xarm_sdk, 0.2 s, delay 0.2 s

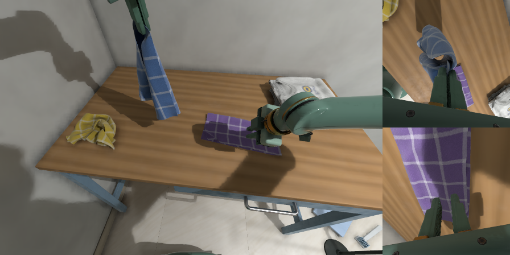R 505 -204 867, 44 17 -88, -89 15 -42, 16. L 583 109 1162, 28 -4 -96, 64 -74 21, 2. Base. Head 0 50. Camera 179 0 1285, 64 0 -77, 0 -100 0
right.set_servo_cartesian([505.1, -203.6, 866.7, -154.4, 12.5, -93.9])
right.set_gripper_position(122)
left.set_servo_cartesian([583.3, 109.0, 1161.8, 167.4, -10.2, 43.1])
left.set_gripper_position(18)
base.move(0.0, 0.0, 0.0)
head.move(-0.1, 50.1)

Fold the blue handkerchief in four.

right.set_servo_cartesian([505.2, -203.7, 866.6, -154.4, 12.5, -93.9])
left.set_servo_cartesian([583.5, 109.0, 1161.8, 167.4, -10.2, 43.1])
left.set_gripper_position(2)
base.move(-0.1, 0.0, 0.0)
